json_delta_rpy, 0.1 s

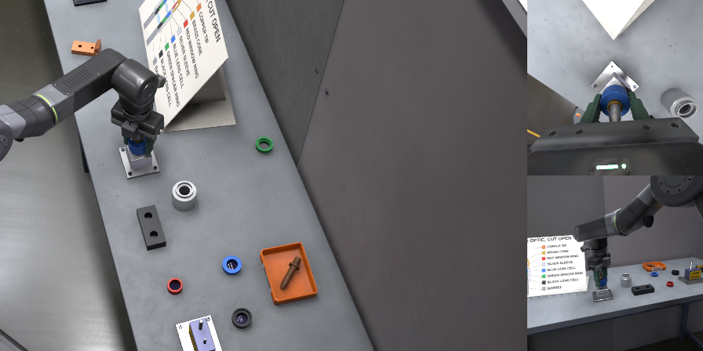R 576 382 78, 0 0 -100, 83 -56 0, 47. Camera 510 -647 1582, 19 51 -84, 98 -18 12

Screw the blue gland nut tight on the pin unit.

{"arm": {"position": {"x": -0.3, "y": 0.0, "z": -0.1}, "grip": 0.59}}
